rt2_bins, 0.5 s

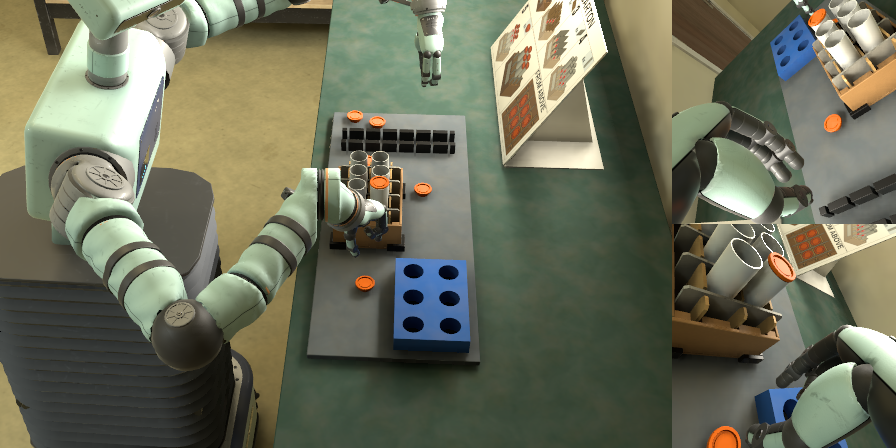R 504 -152 98, 3 2 -100, 71 71 3, 23, tips 13 15 105, 13 64 106, 5 37 62. L 598 217 174, 0 0 -100, -27 96 0, 12, tips 12 -27 104, 20 -52 105, 5 -52 105. Base. Camera 544 -1227 1146, -6 73 -68, 100 7 -2

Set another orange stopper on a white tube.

0 126 115 92 128 128 128 184 128 128 128 128 128 128 128 128 128 128 128 128 128 128 128 215 128 128 128 128 128 128 128 128 128 128 128 128
